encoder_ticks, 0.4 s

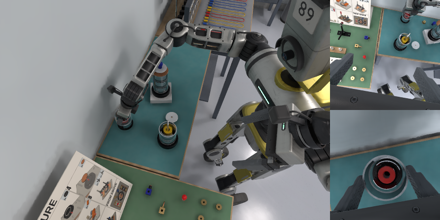R joints 97 26 -113 76 -101 67 81, 598 -188 82, 33 -17 -93, -46 -89 0, 75. L joints 147 65 -85 128 -56 88 -139, 291 170 426, 50 -32 -80, -54 -84 0, 110. Torso joints 441. Base. Camera 511 325 867, -11 -53 -84, -98 21 -1
3150,2348,761,2907,894,2814,2971,75,3725,2786,1085,3501,1410,3048,462,110,441,0,0,2048

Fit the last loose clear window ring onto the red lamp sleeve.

3137,2344,757,2901,886,2803,2976,63,3724,2786,1085,3501,1410,3048,462,110,441,0,0,2048
